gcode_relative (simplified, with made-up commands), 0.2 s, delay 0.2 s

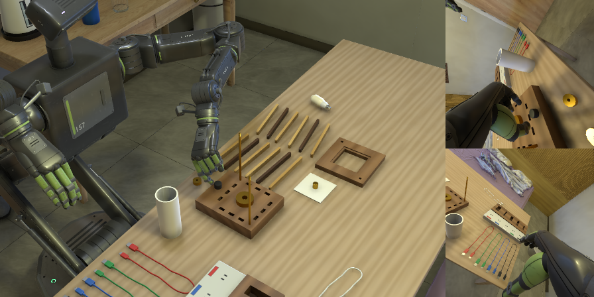R 368 -327 306, 0 0 -100, 100 0 0, 96, tips 15 -12 123, 21 106 124, 4 106 125, -13 107 122, -28 104 102. L 469 86 85, 46 7 -88, -15 99 0, 24, tips 15 -19 124, 15 -74 125, 7 -43 74, -10 -40 66, -21 -39 60. Base. Camera 1195 -809 1128, -47 61 -64, 80 59 -3

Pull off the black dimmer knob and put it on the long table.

T2 G91 G1 X0.0 Y0.0 Z0.0 A0.0 B0.0 C0.0 S24.1
